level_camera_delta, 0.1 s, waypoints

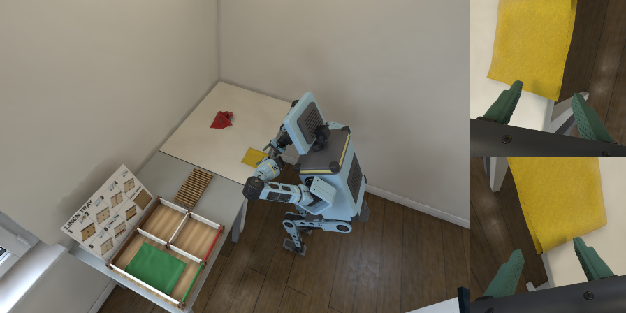R 296 1358 1178, -48 87 12, -79 -49 38, 69. L 238 1362 1049, -34 82 46, 76 52 -38, 68. Base. Camera 2191, 3 77 64, 100 -4 0

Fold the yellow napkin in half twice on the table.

R492522502507501516501 L496521511505500510500 B499500500
